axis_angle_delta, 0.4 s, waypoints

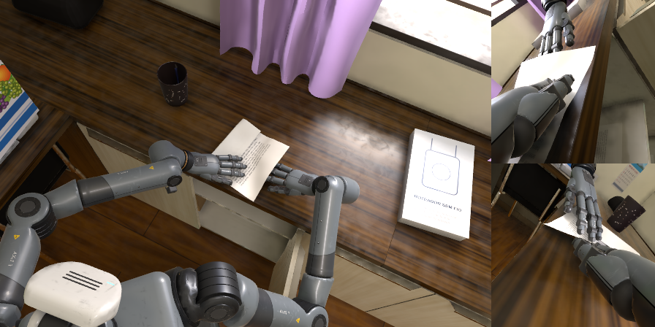R 314 -536 736, 14 11 -98, 77 62 17, 28, tips 58 103 74, 33 143 97, 6 153 102, -22 144 97. L 437 -324 733, 3 -17 -99, 19 97 -16, 29, tips 58 -103 74, 33 -143 96, 6 -154 100, -22 -144 97. Camera -48 -201 1883, 39 -19 -90, -33 -94 5

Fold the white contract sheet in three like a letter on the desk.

right position: 0.1 -0.1 -0.1; rotation: 0.77 0.60 -0.22 0.1; gripper: 2.8; thumb: 0.0 0.0 0.0; index: 0.0 -0.1 0.1; middle: 0.0 -0.1 0.0; ring: 0.0 -0.1 0.1
left position: 0.3 0.2 -0.7; rotation: 0.63 -0.77 0.11 4.6; gripper: 1.3; thumb: 0.0 0.0 -0.1; index: 0.0 0.0 -0.1; middle: 0.0 1.5 1.5; ring: 0.0 0.0 0.0
